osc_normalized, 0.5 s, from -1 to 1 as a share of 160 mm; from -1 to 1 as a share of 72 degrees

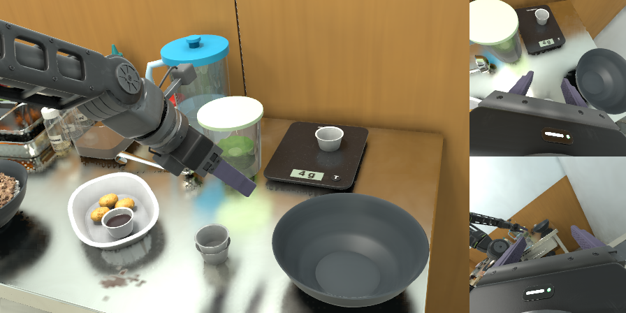R 373 -91 202, 14 99 -7, 92 -15 -36, 110. L 125 645 118, 32 51 -80, 84 -54 -1, 69. Camera 414 76 564, -37 76 -54, 92 37 -11

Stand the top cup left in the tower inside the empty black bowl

[-0.001, -0.004, 0.000, 0.000, 0.000, 0.000, -1.00, -0.144, -0.415, -0.085, -0.012, 0.008, -0.051, -0.25]
